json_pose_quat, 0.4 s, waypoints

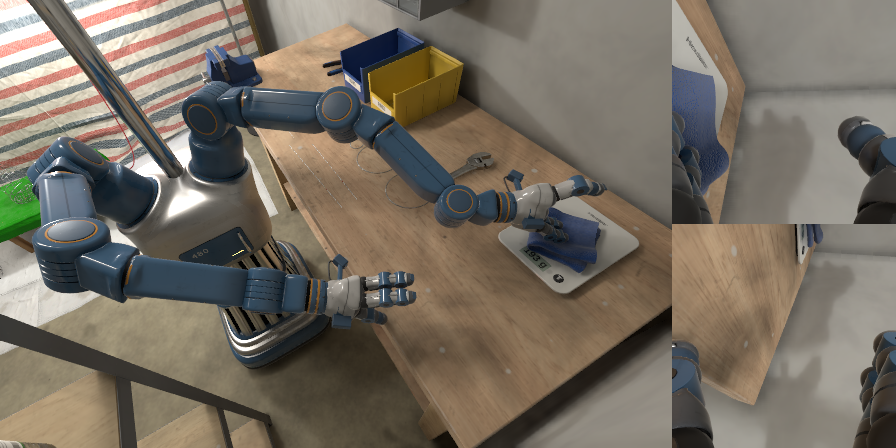R 633 290 87, 48 82 -32, 16 28 95, 115, tips 0 -71 116, 15 71 117, -15 70 117. L 666 679 120, 53 85 -7, 3 6 100, 103, tips 0 49 116, 15 -76 114, -15 -76 115. Camera 825 170 642, -58 18 -80, 47 87 -14
{"right": {"position": [0.633, 0.290, 0.087], "rotation": [0.153, 0.210, 0.784, 0.563], "gripper": 0.115, "thumb": [0.000, -0.071, 0.116], "index": [0.015, 0.071, 0.117], "middle": [-0.015, 0.070, 0.117]}, "left": {"position": [0.666, 0.679, 0.120], "rotation": [0.190, 0.200, 0.703, 0.656], "gripper": 0.103, "thumb": [0.000, 0.049, 0.116], "index": [0.015, -0.076, 0.114], "middle": [-0.015, -0.076, 0.115]}}

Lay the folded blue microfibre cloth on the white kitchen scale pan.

{"right": {"thumb": [0.000, -0.072, 0.116], "middle": [-0.015, 0.071, 0.117]}, "left": {"position": [0.660, 0.677, 0.119], "rotation": [0.247, 0.261, 0.682, 0.637], "gripper": 0.104, "index": [0.015, -0.077, 0.114], "middle": [-0.015, -0.077, 0.113]}}
